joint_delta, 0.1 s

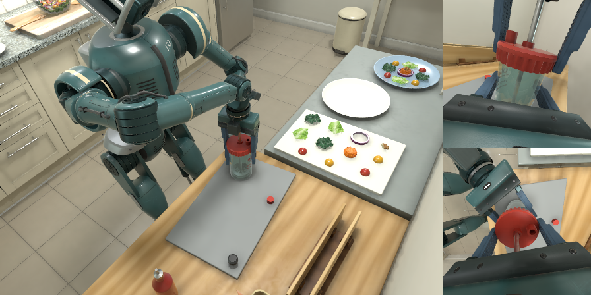R joints 109 12 -108 101 -73 74 -15, 397 9 1006, 0 0 -100, 99 15 0, 81. L joints 15 42 -54 117 -48 1 -97, 403 -1 947, 53 -85 0, -85 -53 -1, 71. Torso joints 421. Base. Camera 791 -590 1715, -43 56 -71, 83 55 -7

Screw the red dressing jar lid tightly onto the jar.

R505496492500505492600495 L501500499500500499500484
